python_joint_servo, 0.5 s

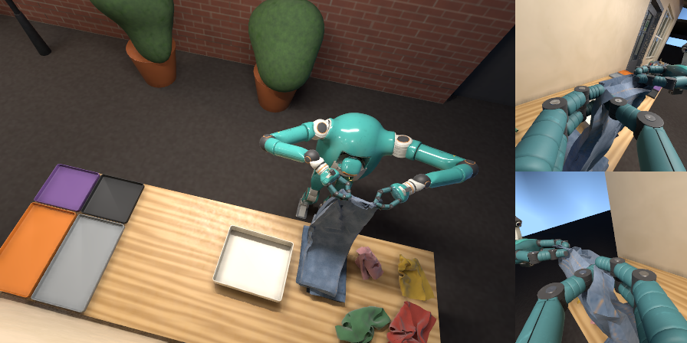R joints 75 74 -29 117 -92 37 -61, 486 -88 1353, 61 79 -12, 77 -62 -16, 0, tips 0 -9 146, 12 1 146, -12 7 147. L joints 112 82 -76 120 -101 16 -41, 485 49 1350, 61 -79 -12, -77 -62 16, 0, tips 0 8 146, 12 -4 146, -12 -8 147. Torso joints 488. Base. Camera 1088 -419 2483, -48 -6 -87, -23 97 5
right.servo_j([1.315, 1.297, -0.498, 2.049, -1.606, 0.654, -1.058])
right.gripper.move(0.000)
right.move_thumb(0.000, -0.009, 0.146)
right.move_index(0.012, 0.001, 0.146)
right.move_middle(-0.012, 0.007, 0.147)
left.servo_j([1.951, 1.439, -1.327, 2.086, -1.756, 0.286, -0.716])
left.gripper.move(0.000)
left.move_thumb(0.000, 0.008, 0.146)
left.move_index(0.012, -0.004, 0.146)
left.move_middle(-0.012, -0.008, 0.147)
torso.move(0.488)
base.move(0.000, 0.000, 0.000)

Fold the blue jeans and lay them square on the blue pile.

right.servo_j([1.159, 1.413, -0.422, 2.236, -1.549, 0.590, -0.968])
right.move_thumb(0.000, 0.020, 0.129)
right.move_index(0.012, -0.017, 0.135)
right.move_middle(-0.012, -0.016, 0.135)
left.servo_j([1.862, 1.529, -1.267, 2.287, -1.878, 0.294, -0.519])
left.move_thumb(0.000, -0.021, 0.128)
left.move_index(0.012, 0.015, 0.135)
left.move_middle(-0.012, 0.015, 0.135)
